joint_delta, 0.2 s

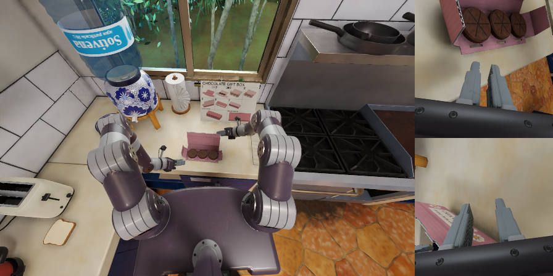R joints 10 56 41 59 85 47 86, 561 -116 81, 35 67 -65, 28 -74 -61, 35. L joints 24 53 39 101 102 51 23, 369 141 60, 32 -69 -65, -51 -70 49, 15. Torso joints 901. Base. Camera 14 -2 864, 55 -2 -83, -4 -100 0

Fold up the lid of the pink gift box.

R509507489516510507571508 L539525454491443492630503 B500500500
